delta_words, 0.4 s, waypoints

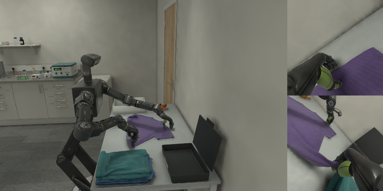R -93 744 1288, 5 100 2, 90 -5 44, 0, tips 15 47 123, 22 52 126, 5 47 126, -13 47 122, -27 49 110. L 208 830 1641, -1 100 0, -98 -1 -19, 46, tips 15 -16 124, 21 -77 126, 4 -77 125, -12 -78 122, -28 -80 109. Base. Camera 852, -1 30 95, 100 2 0

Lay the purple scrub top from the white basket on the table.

R right 0 open 1t506533479i497477489m499489494l500500500 L down 5 close 1t500500500i500500500m500500500l500500501
